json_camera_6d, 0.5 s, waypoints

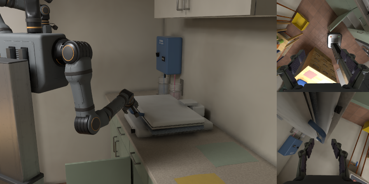R -43 100 1653, 9 33 94, -86 51 -10, 56. L -562 -260 1680, 1 97 25, 86 12 -49, 106. Camera 685, -1 -97 -25
{"right": {"position": [-0.043, 0.100, 1.653], "rotation": [0.509, 0.795, -0.330, -0.856, 0.506, -0.101], "gripper": 0.056}, "left": {"position": [-0.562, -0.260, 1.680], "rotation": [0.504, -0.218, 0.836, 0.863, 0.120, -0.490], "gripper": 0.106}}

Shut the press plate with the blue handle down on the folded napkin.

{"right": {"position": [-0.043, 0.099, 1.650], "rotation": [0.509, 0.796, -0.328, -0.857, 0.506, -0.102], "gripper": 0.056}, "left": {"position": [-0.562, -0.260, 1.680], "rotation": [0.504, -0.219, 0.835, 0.864, 0.120, -0.490], "gripper": 0.106}}
